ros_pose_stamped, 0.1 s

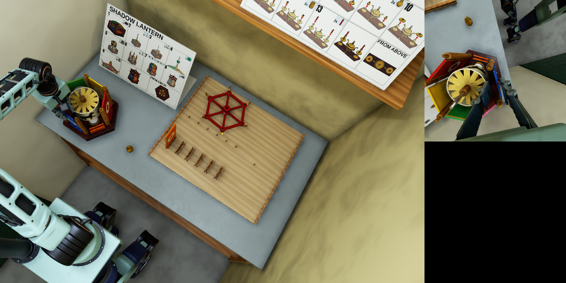R 362 351 183, -1 -1 -100, -100 1 1, 28. Base. Camera 156 -275 1321, 34 9 -93, 53 -84 12
pose: {position: {x: 0.3621, y: 0.3508, z: 0.1827}, orientation: {x: 0.704, y: -0.710, z: 0.000, w: 0.004}}
gripper: {position: 0.0276}
base: {forward: 0.0000, left: 0.0000, turn_left: 0.000}

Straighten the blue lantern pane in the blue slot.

pose: {position: {x: 0.3626, y: 0.3506, z: 0.1720}, orientation: {x: 0.704, y: -0.710, z: -0.001, w: 0.004}}
base: {forward: 0.0000, left: -0.0001, turn_left: 0.000}
